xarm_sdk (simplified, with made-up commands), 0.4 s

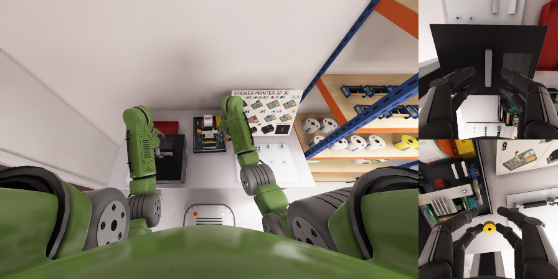R 519 -96 136, 1 0 -100, -12 -99 0, 32, tips 18 -24 146, 18 24 146, -18 20 149, -18 -16 148. L 413 254 183, 0 0 -100, 100 0 0, 46, tips 18 31 147, 18 -31 146, -18 -31 147, -18 31 146. Base. Head 0 60. Camera 100 1 827, 50 0 -87, 0 -100 0
right.set_servo_cartesian([519.2, -96.2, 135.8, -179.9, -0.3, -7.0])
right.set_gripper_position(216)
right.move_thumb(18.4, -24.2, 146.3)
right.move_index(18.4, 23.8, 146.4)
right.move_middle(-18.4, 19.9, 148.6)
right.move_ring(-18.4, -15.9, 148.1)
left.set_servo_cartesian([412.9, 254.0, 182.7, -179.9, 0.1, 90.2])
left.set_gripper_position(308)
left.move_thumb(18.5, 30.7, 146.6)
left.move_index(18.4, -31.0, 146.3)
left.move_middle(-18.4, -31.0, 146.8)
left.move_ring(-18.4, 30.9, 146.4)
base.move(0.0, 0.0, 0.0)
head.move(0.1, 60.0)

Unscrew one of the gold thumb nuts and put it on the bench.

right.set_servo_cartesian([496.7, -105.9, 123.6, -180.0, 0.2, -23.6])
right.set_gripper_position(215)
right.move_thumb(18.4, -23.5, 146.3)
right.move_index(18.4, 23.7, 146.5)
right.move_middle(-18.4, 10.3, 146.1)
right.move_ring(-18.4, -5.3, 144.4)
left.set_servo_cartesian([412.8, 254.0, 182.8, -180.0, 0.0, 90.2])
left.set_gripper_position(314)
left.move_thumb(18.5, 30.9, 146.6)
left.move_index(18.4, -31.9, 146.0)
left.move_middle(-18.4, -31.7, 146.5)
left.move_ring(-18.4, 31.2, 146.1)
base.move(-0.1, 0.1, 0.0)
